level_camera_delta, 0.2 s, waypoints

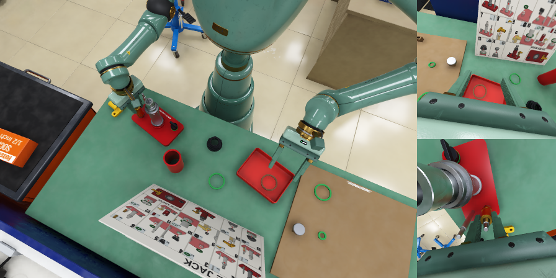R -260 767 429, 6 100 -3, -64 2 -77, 23. L 226 674 168, -38 67 -64, -86 0 51, 67. Base. Camera 853, 1 93 37, 100 -1 0

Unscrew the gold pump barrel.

R500498500498474500478 L499500501499500500500 B500500500
